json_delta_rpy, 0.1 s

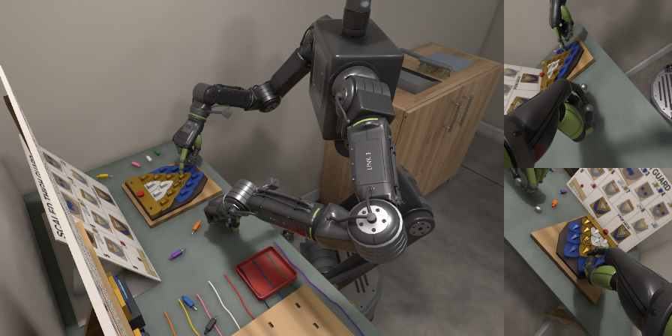R 484 0 36, 2 3 -100, 59 80 3, 0, tips 33 78 94, 29 110 121, 5 40 64, -10 37 59, -22 38 55. L 360 266 12, 0 0 -100, -59 81 0, 5, tips 18 -33 106, 19 -61 108, 6 -45 63, -10 -43 56, -22 -42 51. Base. Camera 293 935 753, 0 -78 -63, -100 2 -2

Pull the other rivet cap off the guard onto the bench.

{"left": {"position": {"x": -0.5, "y": 0.0, "z": -5.1}, "grip": 0.00}}
